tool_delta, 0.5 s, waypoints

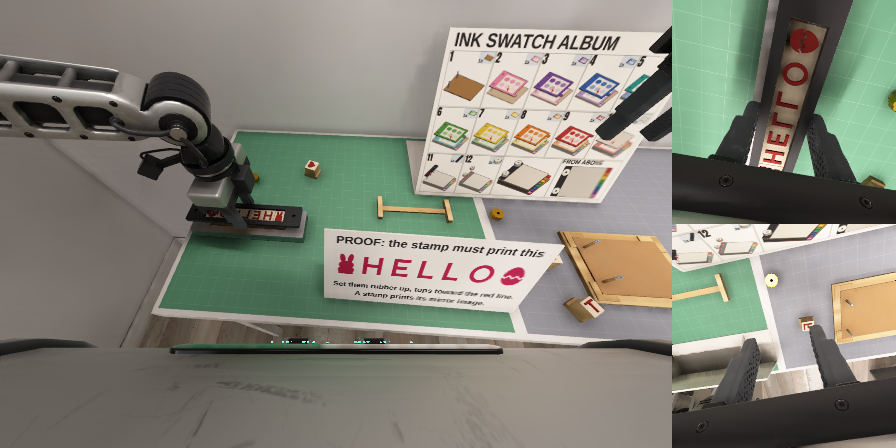R 373 177 246, 0 100 0, 100 0 -3, 47. L -180 363 246, 0 100 1, 7 -1 100, 45. Base. Head 0 59. Camera 418, 0 86 52, 100 0 0

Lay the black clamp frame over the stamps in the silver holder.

L500499503500500500490 B500500500
